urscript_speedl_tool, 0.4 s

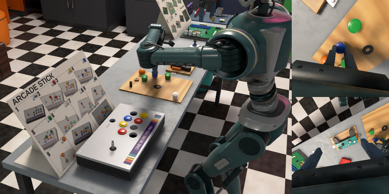R 308 482 1547, 0 100 0, -59 0 -81, 110. L 55 726 1436, 0 100 0, 11 0 -99, 23. Base. Camera 1629, 1 53 85, 100 -1 0

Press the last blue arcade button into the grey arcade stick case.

speedl(in_tool([0.000, 0.000, 0.000, 0.00, 0.00, 0.00]), a=5) # right
rq_move(0) # right
speedl(in_tool([-0.030, 0.106, -0.132, 0.00, 0.00, 0.00]), a=5) # left
rq_move(255) # left
set_base([0.000, 0.000, 0.000])
